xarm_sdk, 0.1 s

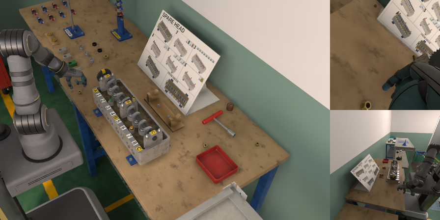R 313 253 47, 0 0 -100, 94 -35 0, 29, tips 13 11 104, 13 68 105, 5 37 62. Base. Camera -20 -934 1101, 39 58 -72, 84 -55 2
arm.set_servo_cartesian([313.3, 253.0, 46.9, -180.0, 0.1, 69.3])
arm.set_gripper_position(307)
arm.move_thumb(12.5, 10.6, 104.1)
arm.move_index(12.8, 68.0, 105.0)
arm.move_middle(5.1, 36.7, 62.4)
base.move(0.0, 0.0, 0.0)

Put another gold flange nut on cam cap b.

arm.set_servo_cartesian([313.2, 253.0, 45.5, -179.9, -0.2, 69.4])
arm.set_gripper_position(304)
arm.move_thumb(12.6, 10.9, 103.9)
arm.move_index(12.2, 67.4, 105.3)
arm.move_middle(4.8, 36.4, 62.0)
